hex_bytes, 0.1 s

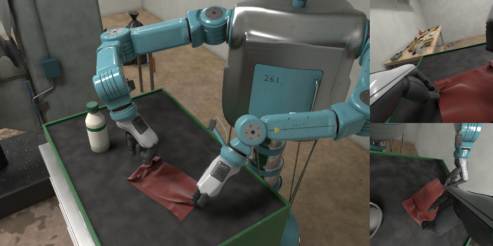R -120 615 660, -23 97 12, 84 26 -48, 14, tips 15 26 124, 15 68 126, 6 43 74. L 33 656 546, -31 94 15, 45 1 89, 0, tips 17 -39 126, 19 -52 126, 7 -45 63. Camera 687, 0 61 80, 100 0 0

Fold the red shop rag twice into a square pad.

7FA81B7C2800800800D95800800800800800800800800800800800800800800800FFF800800800800800800800800800
